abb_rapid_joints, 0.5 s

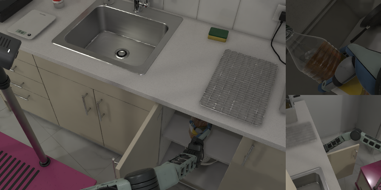R joints -37 77 33 66 -67 -43 110, 676 757 653, -64 77 4, 77 64 -5, 78, tips 14 -7 104, 18 85 105, 4 82 106, -10 83 103, -24 86 86. Camera 811 -154 1885, -29 58 -76, 89 45 0
MoveAbsJ [-36.7,77.4,33.5,65.7,-66.9,-42.8,109.9], vmax, fine, tool0;
g_MoveTo 78.0;
Set_thumb [14.3,-6.8,103.6];
Set_index [18.3,85.4,105.2];
Set_middle [4.0,82.2,105.6];
Set_ring [-9.8,82.6,102.6];
Set_little [-23.8,86.4,86.5];

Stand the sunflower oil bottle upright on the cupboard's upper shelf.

MoveAbsJ [-34.3,75.7,32.8,68.6,-67.5,-43.0,110.4], vmax, fine, tool0;
g_MoveTo 80.6;
Set_thumb [12.2,-21.3,97.2];
Set_index [17.6,100.2,97.8];
Set_middle [3.0,97.3,100.7];
Set_ring [-9.9,97.8,97.7];
Set_little [-23.4,97.5,78.1];
